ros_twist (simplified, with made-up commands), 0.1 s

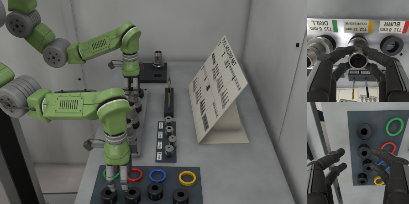R 429 -355 121, 0 0 -100, 6 100 0, 52, tips 18 -34 147, 18 34 147, -18 34 147, -18 -34 147. L 442 138 108, 0 0 -100, 8 100 0, 14, tips 19 15 145, 18 -15 145, -18 -15 145, -18 16 145. Base. Camera 532 -1004 812, 0 83 -55, 100 -1 -3

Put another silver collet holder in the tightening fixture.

right_twist: {linear: {x: 0.000, y: 0.000, z: 0.000}, angular: {x: 0.00, y: 0.00, z: 0.00}}
right_gripper: {position: 0.052}
right_thumb: {thumb_x: 0.000, thumb_y: 0.000, thumb_z: 0.000}
right_index: {index_x: 0.000, index_y: 0.000, index_z: 0.000}
right_middle: {middle_x: 0.000, middle_y: 0.000, middle_z: 0.000}
right_ring: {ring_x: 0.000, ring_y: 0.000, ring_z: 0.000}
left_twist: {linear: {x: -0.005, y: 0.000, z: 0.004}, angular: {x: 0.00, y: 0.00, z: 0.00}}
left_gripper: {position: 0.001}
left_thumb: {thumb_x: 0.005, thumb_y: 0.046, thumb_z: 0.015}
left_index: {index_x: -0.005, index_y: -0.066, index_z: 0.025}
left_middle: {middle_x: -0.005, middle_y: -0.070, middle_z: 0.025}
left_ring: {ring_x: -0.005, ring_y: 0.076, ring_z: 0.030}
cmd_vel: {linear: {x: 0.000, y: 0.000}, angular: {z: 0.00}}
